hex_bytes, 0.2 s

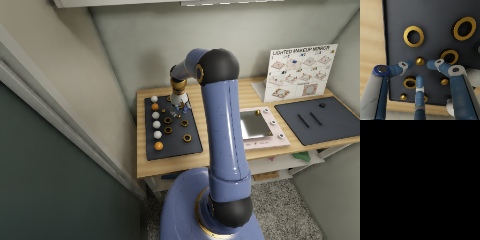R -6 652 546, 0 100 0, -98 0 18, 33, tips 0 -25 147, 21 12 146, -21 12 147. Base. Camera 706, 0 80 60, 100 0 0

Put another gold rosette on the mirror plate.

8047F58A5800800800C47800800800800800800800800800800800800
